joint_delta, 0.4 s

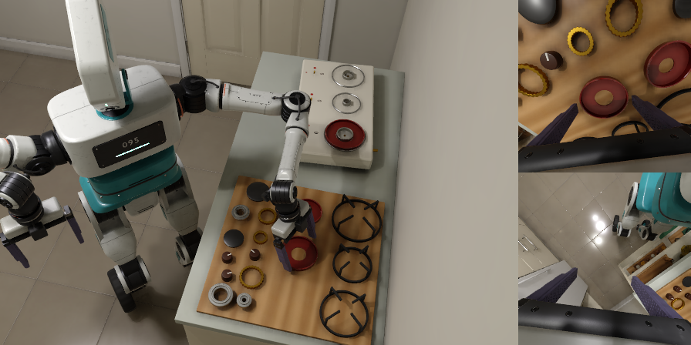R joints -6 131 30 116 -45 89 -141, 330 -292 283, 0 0 -100, 0 100 0, 128. L joints 85 56 -90 99 -109 80 -111, 539 332 41, 26 12 -96, -42 91 0, 128. Torso joints 353. Base. Camera 1138 -163 1452, -52 30 -80, 50 87 0

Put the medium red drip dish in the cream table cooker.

L493499497499494491502480 B500500500
